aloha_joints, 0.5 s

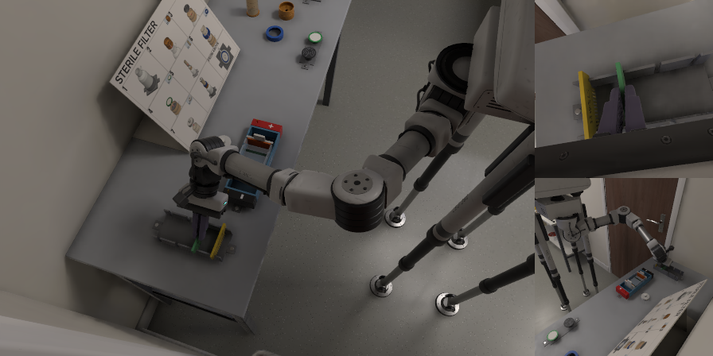R joints -72 102 108 92 116 86 -114, 721 402 850, -1 63 -77, 100 1 -1, 6. Torso joints 587. Base. Camera 424 632 1778, 18 -41 -89, -95 -32 -4
[-1.249, 1.775, 1.892, 1.607, 2.017, 1.509, -1.995, 0.05, 0.587, 0.000, 0.000, 0.000]

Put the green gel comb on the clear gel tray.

[-1.260, 1.813, 1.857, 1.614, 1.982, 1.532, -1.969, 0.00, 0.587, 0.000, 0.000, 0.000]
